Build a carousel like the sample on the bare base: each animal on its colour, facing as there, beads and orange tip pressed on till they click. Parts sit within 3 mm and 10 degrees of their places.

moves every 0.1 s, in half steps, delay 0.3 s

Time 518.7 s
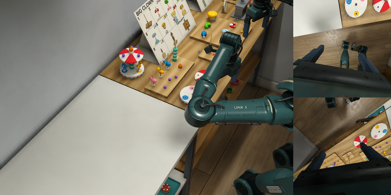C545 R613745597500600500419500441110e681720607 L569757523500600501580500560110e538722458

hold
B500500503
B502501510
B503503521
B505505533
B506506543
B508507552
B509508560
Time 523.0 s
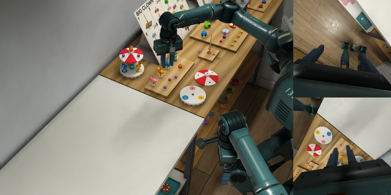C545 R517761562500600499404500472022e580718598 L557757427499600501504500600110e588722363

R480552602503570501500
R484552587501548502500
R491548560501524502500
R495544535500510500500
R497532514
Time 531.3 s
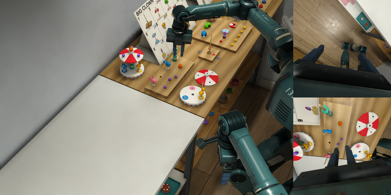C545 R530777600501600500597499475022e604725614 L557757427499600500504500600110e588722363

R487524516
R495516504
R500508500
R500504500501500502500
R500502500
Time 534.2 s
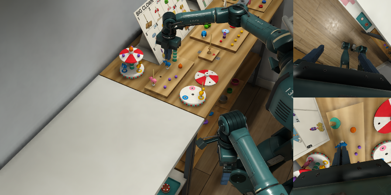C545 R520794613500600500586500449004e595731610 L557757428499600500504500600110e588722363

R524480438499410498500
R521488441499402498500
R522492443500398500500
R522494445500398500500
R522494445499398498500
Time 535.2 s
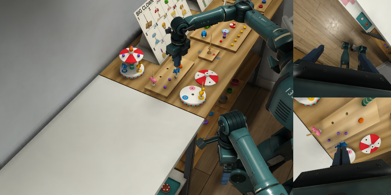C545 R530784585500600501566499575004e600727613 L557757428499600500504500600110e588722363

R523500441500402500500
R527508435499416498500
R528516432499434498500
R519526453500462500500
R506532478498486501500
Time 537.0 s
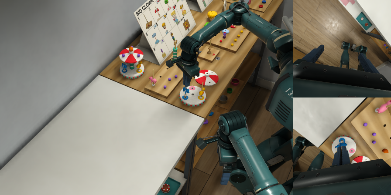C545 R539790561500600500451500587004e596729610 L557757428499600500504500600110e588723363

R502518499
R502508499
hold
hold
R500508500499500498515
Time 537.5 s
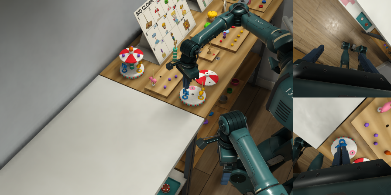C545 R539794561499600500452500587004e595730610 L557757427499600500504500600110e588722363

R500508500499500498513
R500506500500500500500
hold
R502490499
R500476500
R500458500
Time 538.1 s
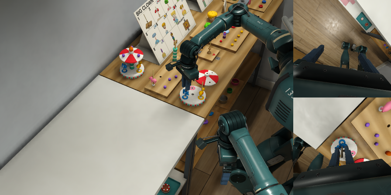C545 R539795561500600500452500587017e595731610 L557757427499600500504500600110e588723363

R501444502
R487442510500498500505
R462452523500492500500e485478491 Le500500500
R435466536502480499500
R417478546502466499500
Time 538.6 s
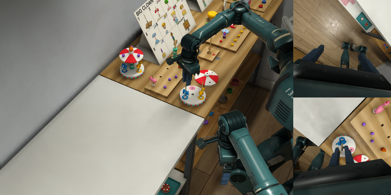C545 R539785561499600500451500587018e596728610 L557757427499600500504500600110e588723363

R409484551500456500500
R406488555500452500500
R411496552500454500500
R417504546501460502500
R432514535501472502500
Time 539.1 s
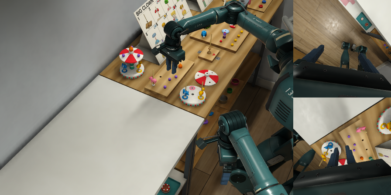C545 R520778572500600500430500572022e589725606 L557757428499600500504500600110e588723363

R451522523501484502500
R472526512
R489522505
R496514502
R500508500
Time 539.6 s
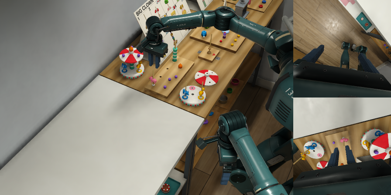C545 R502781582500600499414500551022e576726595 L557757427499600500504500600110e588723363

hold
hold
hold
R502514504
R503532507
R502546506
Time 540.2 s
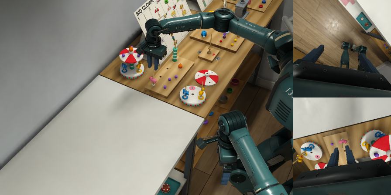C545 R502783582500600500414500551022e576727595 L557757427499600500504500600110e588723363

R501548502
R500540500
R501528502
R501514502
hold
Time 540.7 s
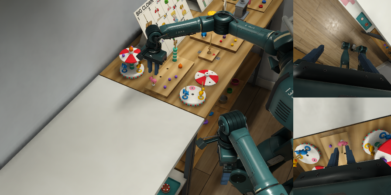C545 R503792583500600500414500551022e577731595 L557757427499600500504500600110e588723363

hold
R500500500500500500478
hold
hold
hold
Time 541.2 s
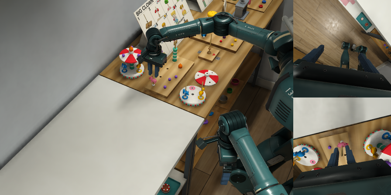C545 R503795583500600500414500551022e577732595 L557757427499600500504500600110e588723363

hold
hold
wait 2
R500484500
R504468500
R534456494500494500500
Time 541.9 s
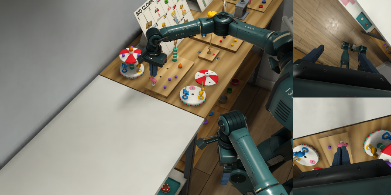C545 R503795583500600500414500551004e577732595 L557757427499600500504500600110e588723363

R571456489500484500500
R604462489500468500500e577478570
R621470488499456498500e589482567
R630478484499450498500e595490560
R629486482499450498500e594496549
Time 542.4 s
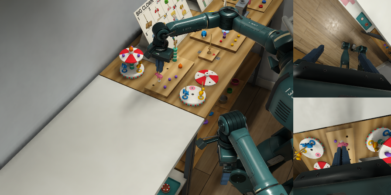C545 R515785581499600500409499541004e587728605 L557757428499600500504500600110e588723363

R617502483499460498500e584500539
R597520487498472496500
R558532493498484496500
R523538497499494498500
R502528499
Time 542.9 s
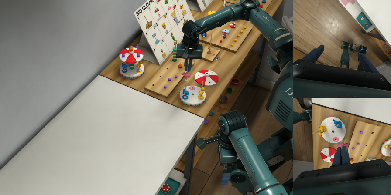C545 R543783577499600500400499507004e607726615 L557757427499600501504500600110e588723363

R499514498
hold
R500500500
hold
hold
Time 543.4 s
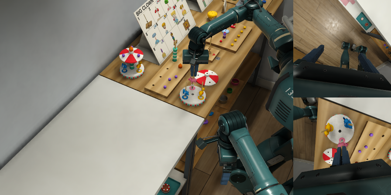C545 R548789577500600500400500502004e612728617 L557757427499600500504500600110e588722363

hold
R501504502500502500500
R499508503
R499512503500502500500
R500514500
R500520500
R500522500
R500514500
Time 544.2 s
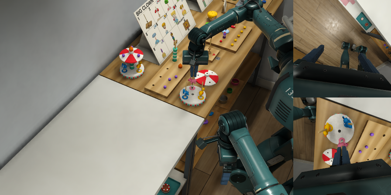C545 R548791577500600499400500503004e612728617 L557757427499600500504500600110e588722363

hold
hold
R500504500500500500515
R500504500500500500513
hold
hold
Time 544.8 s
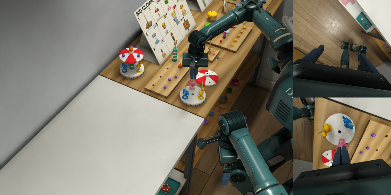C545 R548794577500600500400500503004e611729617 L557757427499600500504500600110e588722363

R500498500
R500486500
R501468502
R501450502
R498440505500500500507
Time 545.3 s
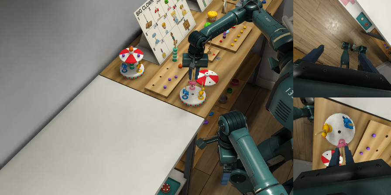C545 R548794577500600500400500503017e611729617 L557757427499600500504500600110e588722363

R490440524
R480446550
R471458580500498500500
R466468599
R464476606500498500500
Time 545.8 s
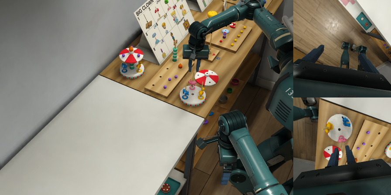C545 R548782579500600500400500503024e613727617 L557757427499600500504500600110e588722363

R465482604
R464486604502496499500e484492494
R462490605e476492490
R462498601e467492488
R466508588501498502500
